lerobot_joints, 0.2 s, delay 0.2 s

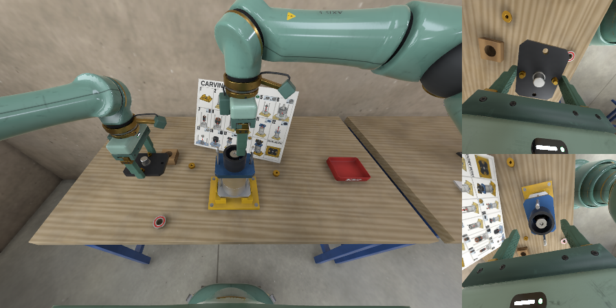R joints 117 15 -94 95 -107 109 -49, 456 -21 282, -1 0 -100, -100 -4 1, 84. L joints 102 56 -93 113 126 -108 2, 456 257 183, -1 0 -100, -100 -1 1, 84. Torso joints 292. Base. Head 0 48. Camera 164 1 546, 67 0 -74, 0 -100 0
{"right_j1.pos": 117.5, "right_j2.pos": 15.5, "right_j3.pos": -94.4, "right_j4.pos": 94.6, "right_j5.pos": -107.0, "right_j6.pos": 108.7, "right_j7.pos": -49.1, "right_grip.pos": 76, "left_j1.pos": 101.6, "left_j2.pos": 55.7, "left_j3.pos": -92.9, "left_j4.pos": 113.1, "left_j5.pos": 125.7, "left_j6.pos": -108.1, "left_j7.pos": 2.2, "left_grip.pos": 76, "t1.pos": 292.2, "forward.pos": 0.0, "left.pos": 0.0, "turn_left.pos": 0.0, "pan.pos": 0.1, "tilt.pos": 48.0}

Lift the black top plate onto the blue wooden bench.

{"right_j1.pos": 114.1, "right_j2.pos": 14.1, "right_j3.pos": -94.9, "right_j4.pos": 95.8, "right_j5.pos": -109.0, "right_j6.pos": 105.8, "right_j7.pos": -43.0, "right_grip.pos": 76, "left_j1.pos": 88.3, "left_j2.pos": 61.2, "left_j3.pos": -92.0, "left_j4.pos": 109.5, "left_j5.pos": 110.8, "left_j6.pos": -97.4, "left_j7.pos": -10.8, "left_grip.pos": 67, "t1.pos": 292.4, "forward.pos": 0.0, "left.pos": 0.1, "turn_left.pos": 0.0, "pan.pos": 0.1, "tilt.pos": 48.0}
